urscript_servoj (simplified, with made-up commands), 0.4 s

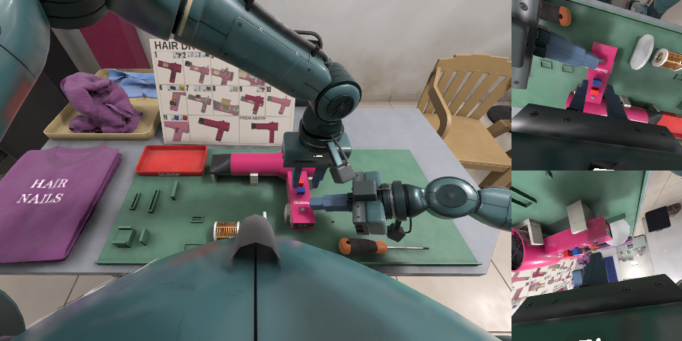R joints 60 79 -93 132 119 -18 -63, 330 -127 114, 23 85 -48, -96 27 1, 0. L joints 118 -11 -121 89 124 -58 81, 371 -106 135, -1 -1 -100, 1 100 -1, 32. Torso joints 407. Base. Head 0 52. Camera 105 0 509, 62 0 -78, 0 -100 0
right: servoj([1.0428, 1.3821, -1.6164, 2.3033, 2.0842, -0.3154, -1.0987])
right: rq_move(255)
left: servoj([2.0529, -0.1970, -2.1202, 1.5485, 2.1621, -1.0050, 1.4220])
left: rq_move(182)
set_torso([0.407])
set_base([0.000, 0.000, 0.0000])
set_head([-0.0007, 0.9002])

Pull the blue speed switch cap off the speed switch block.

right: servoj([0.9892, 1.3210, -1.5808, 2.2177, 2.1803, -0.3142, -1.2200])
left: servoj([1.9304, -0.1863, -2.1146, 1.5242, 2.0226, -1.0114, 1.4773])
